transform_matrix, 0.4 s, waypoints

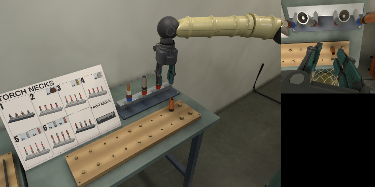R 736 -12 176, 1 0 -100, -23 -97 0, 42. Camera 108 443 643, 72 -38 -58, -48 -88 -2
matrix: 0.974 -0.228 0.009 0.736 -0.228 -0.974 0.002 -0.012 0.008 -0.004 -1.000 0.176; gripper: 0.042

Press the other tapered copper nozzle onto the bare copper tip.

matrix: 0.974 -0.228 0.000 0.701 -0.228 -0.974 0.002 -0.038 0.000 -0.002 -1.000 0.098
